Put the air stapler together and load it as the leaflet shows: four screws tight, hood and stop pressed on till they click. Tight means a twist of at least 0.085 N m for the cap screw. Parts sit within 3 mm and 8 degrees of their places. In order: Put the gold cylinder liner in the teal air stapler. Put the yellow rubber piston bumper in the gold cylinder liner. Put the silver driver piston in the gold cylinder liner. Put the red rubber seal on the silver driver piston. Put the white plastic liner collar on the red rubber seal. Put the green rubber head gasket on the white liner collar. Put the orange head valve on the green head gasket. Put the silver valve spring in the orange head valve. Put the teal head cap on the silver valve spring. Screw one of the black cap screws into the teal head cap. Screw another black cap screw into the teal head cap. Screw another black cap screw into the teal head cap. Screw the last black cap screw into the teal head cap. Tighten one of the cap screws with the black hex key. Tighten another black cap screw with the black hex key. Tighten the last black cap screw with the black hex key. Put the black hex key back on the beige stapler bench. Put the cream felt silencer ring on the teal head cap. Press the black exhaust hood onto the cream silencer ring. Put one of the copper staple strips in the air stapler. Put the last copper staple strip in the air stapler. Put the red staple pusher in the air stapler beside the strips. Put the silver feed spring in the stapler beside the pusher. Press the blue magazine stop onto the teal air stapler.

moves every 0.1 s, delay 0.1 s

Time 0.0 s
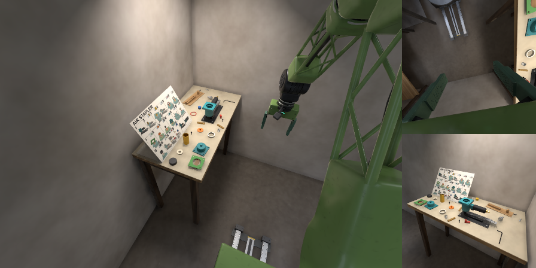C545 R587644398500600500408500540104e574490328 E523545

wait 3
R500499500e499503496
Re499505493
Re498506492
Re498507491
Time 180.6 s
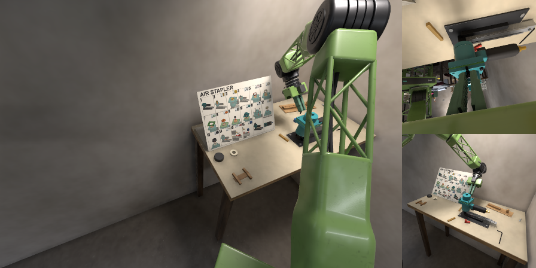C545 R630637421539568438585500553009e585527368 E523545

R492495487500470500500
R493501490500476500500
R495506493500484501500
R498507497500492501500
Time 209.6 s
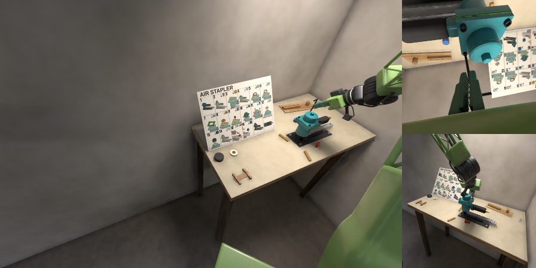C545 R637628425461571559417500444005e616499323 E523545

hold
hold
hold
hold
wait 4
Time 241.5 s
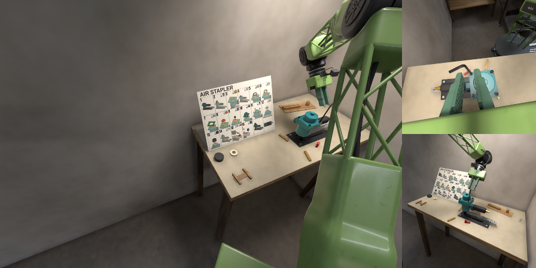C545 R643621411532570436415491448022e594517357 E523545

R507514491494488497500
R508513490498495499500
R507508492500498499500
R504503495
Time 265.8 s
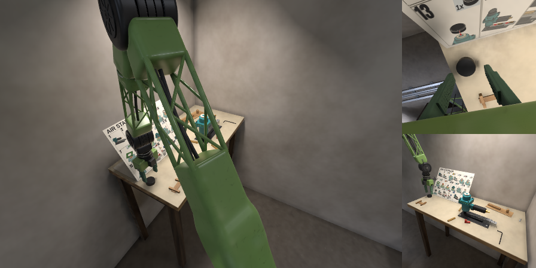C535 R437669396500600501550499587064e469502355 E477535

hold
hold
hold
R500506500
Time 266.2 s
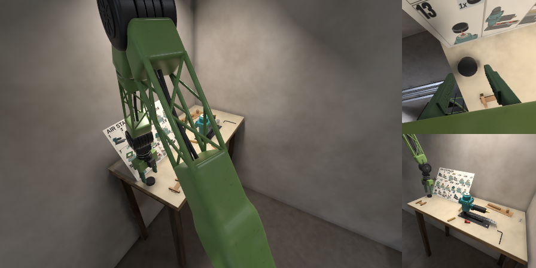C535 R437669396500600501550499587064e468502355 E477535

R500512499
R499520499
R499523499
R499519500
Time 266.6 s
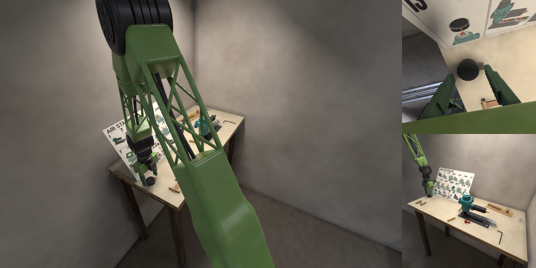C535 R437675395500600501550499587064e466505358 E477535

R500511500
hold
hold
hold
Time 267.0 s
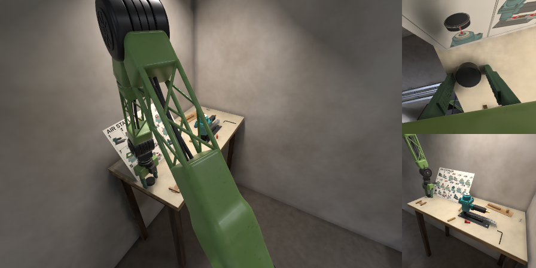C535 R437679395500600500550500587064e463508362 E477535

R501502500500500500460
R501502500500500500460
R500502500501500500460
R500500500501500500460
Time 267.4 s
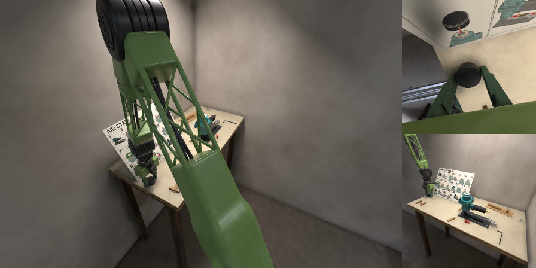C535 R437680395500600500550500586047e463509362 E477535

R500500500500500500490
R500500500500500500490
R500500500500500500490
hold
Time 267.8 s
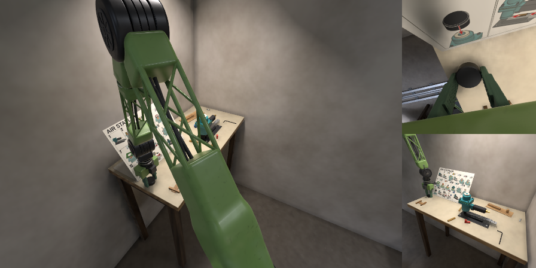C535 R437680395500600501550499586047e463508362 E477535

hold
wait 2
R500495500
R502488502
R508480510
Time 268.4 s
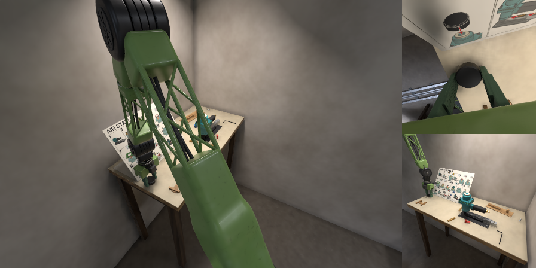C535 R437677395500600501550499586047e464507361 E477535

R515475521
R524474533
R530475542
R533477547
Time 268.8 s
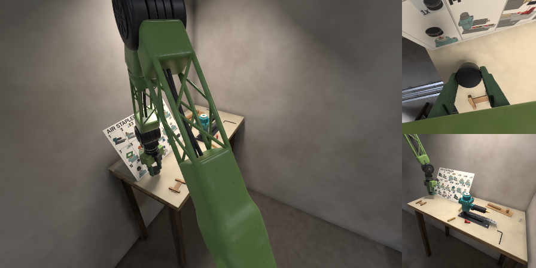C535 R445668406500600501550500587047e473503360 E477535

R534477547
R534477547
R534476547
R534477547
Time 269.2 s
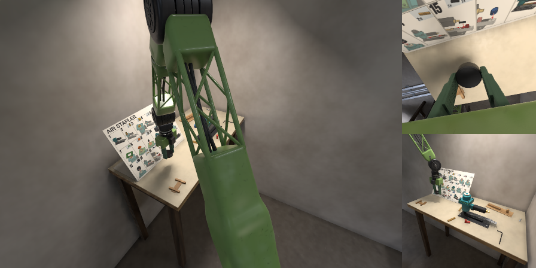C535 R459658426500600500550500586047e487500365 E477535

R534477547
R534477547
R534477547
R535477547
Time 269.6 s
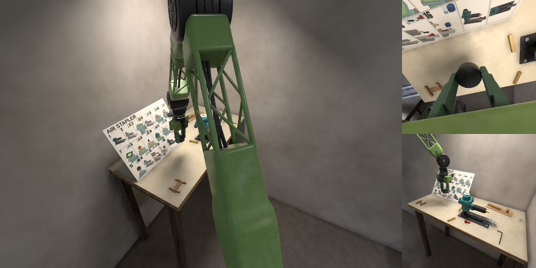C535 R474648446500600500550500586047e498500370 E477535

R534477547
R534477547
R534478547
R535480548
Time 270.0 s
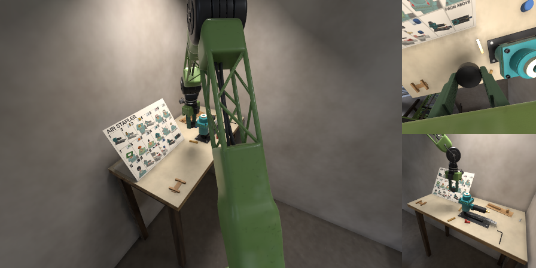C535 R489637466500600500550500587047e508503376 E477535

R534483547
R530491541
R523499533
R514503520
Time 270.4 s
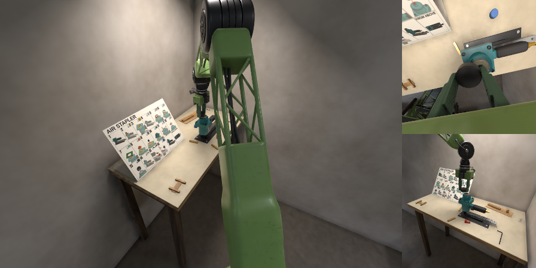C535 R503632484500600500550500586047e516508385 E477535

R506504509
hold
R500501500501500500500
hold
